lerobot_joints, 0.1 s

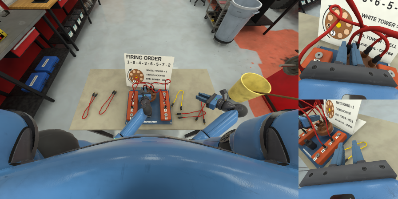R joints 53 -1 114 67 -105 109, 431 -349 222, 65 61 -45, 68 -73 0, 23. L joints -38 -6 100 119 50 67, 543 47 140, 94 12 -33, 13 -99 0, 14. Torso joints 806. Base. Head 0 63. Camera 92 0 831, 46 0 -89, 0 -100 0
{"right_j1.pos": 52.6, "right_j2.pos": -0.5, "right_j3.pos": 114.4, "right_j4.pos": 67.3, "right_j5.pos": -105.1, "right_j6.pos": 109.4, "right_grip.pos": 25, "left_j1.pos": -37.6, "left_j2.pos": -5.5, "left_j3.pos": 100.0, "left_j4.pos": 119.5, "left_j5.pos": 50.3, "left_j6.pos": 66.6, "left_grip.pos": 15, "t1.pos": 805.6, "forward.pos": 0.0, "left.pos": 0.0, "turn_left.pos": 0.0, "pan.pos": 0.0, "tilt.pos": 63.0}

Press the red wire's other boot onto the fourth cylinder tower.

{"right_j1.pos": 52.8, "right_j2.pos": -0.6, "right_j3.pos": 114.8, "right_j4.pos": 67.5, "right_j5.pos": -105.4, "right_j6.pos": 109.5, "right_grip.pos": 25, "left_j1.pos": -37.4, "left_j2.pos": -5.5, "left_j3.pos": 101.6, "left_j4.pos": 121.6, "left_j5.pos": 51.3, "left_j6.pos": 64.3, "left_grip.pos": 0, "t1.pos": 805.5, "forward.pos": 0.0, "left.pos": 0.0, "turn_left.pos": 0.0, "pan.pos": 0.0, "tilt.pos": 63.0}
